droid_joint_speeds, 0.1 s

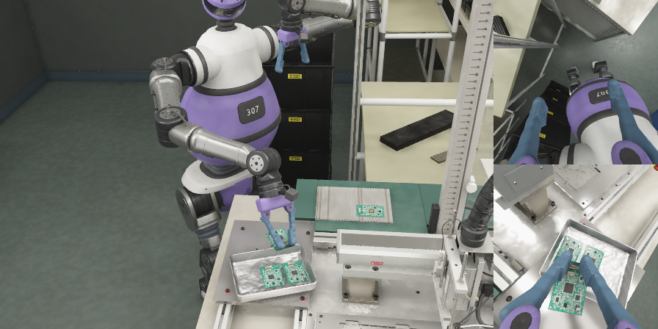R joints 86 30 -86 49 -116 60 41, 773 -348 70, 57 -15 -81, -26 -97 -1, 14. L joints 112 25 -69 116 -57 106 -81, 298 81 280, 0 0 -100, 0 -100 0, 100. Torso joints 259. Camera 1568 -983 967, -70 47 -54, 59 81 -6

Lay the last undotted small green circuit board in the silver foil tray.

[-0.01, -0.08, 0.03, -0.65, 0.00, -0.03, 0.00, 0.91, 0.00, 0.00, 0.00, 0.00, 0.00, 0.00, 0.00, 0.00, 0.000]
